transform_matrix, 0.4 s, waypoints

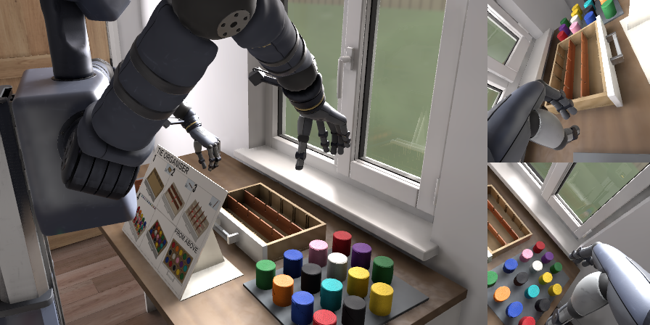R 491 -146 407, 0 0 -100, 87 50 0, 96, tips 15 -12 123, 21 106 124, 4 106 125, -13 107 122, -28 104 102. L 441 501 143, 5 -5 -100, -56 82 -7, 16, tips 15 -31 124, 23 -62 125, 7 -62 125, -10 -40 66, -21 -39 60. Camera 47 -913 753, 32 87 -38, 93 -36 -2
right matrix: -0.497 0.868 -0.004 0.491 0.868 0.497 0.000 -0.146 0.002 -0.004 -1.000 0.407; gripper: 0.096; thumb: 0.015 -0.012 0.123; index: 0.021 0.106 0.124; middle: 0.004 0.106 0.125; ring: -0.013 0.107 0.122; little: -0.028 0.104 0.102
left matrix: -0.826 -0.562 0.047 0.441 -0.564 0.824 -0.053 0.501 -0.009 -0.071 -0.997 0.143; gripper: 0.016; thumb: 0.015 -0.031 0.124; index: 0.023 -0.062 0.125; middle: 0.007 -0.062 0.125; ring: -0.010 -0.040 0.066; little: -0.021 -0.039 0.060

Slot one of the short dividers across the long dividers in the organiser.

right matrix: -0.496 0.868 -0.004 0.491 0.868 0.496 -0.001 -0.146 0.001 -0.004 -1.000 0.407
left matrix: -0.954 -0.299 0.018 0.357 -0.300 0.953 -0.051 0.548 -0.002 -0.054 -0.999 0.119; middle: 0.006 -0.063 0.125; little: -0.021 -0.039 0.059
